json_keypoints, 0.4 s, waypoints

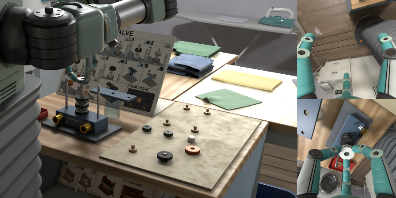R 516 -141 1030, 0 0 -100, -92 38 0, 29, tips 0 -22 146, 20 12 147, -20 12 146. L 360 276 1176, 0 0 -100, 0 -100 0, 142, tips 0 82 147, 71 -41 147, -71 -41 147. Base. Camera -762 -519 1429, 94 12 -33, 15 -99 7
{"right": {"points": [516.3, -140.8, 1149.7, 539.3, -150.4, 1029.7, 493.6, -131.6, 1029.7], "thumb": [0.0, -21.7, 146.1], "index": [20.1, 11.9, 146.5], "middle": [-20.0, 11.7, 146.5]}, "left": {"points": [360.2, 275.9, 1295.7, 359.9, 194.7, 1175.8, 359.9, 356.8, 1175.6], "thumb": [0.0, 82.0, 146.6], "index": [71.1, -41.0, 146.5], "middle": [-71.1, -41.0, 146.5]}, "base": [0.0, 0.0, 0.000]}

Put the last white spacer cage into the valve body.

{"right": {"points": [516.6, -139.6, 1143.3, 532.7, -147.0, 1023.4, 500.4, -134.1, 1023.3], "thumb": [0.0, -11.2, 141.8], "index": [6.1, 4.1, 139.8], "middle": [-6.1, 4.1, 140.0]}, "left": {"points": [359.9, 275.0, 1295.9, 359.8, 193.9, 1176.0, 359.8, 356.0, 1175.9]}, "base": [-0.2, -0.3, 0.000]}
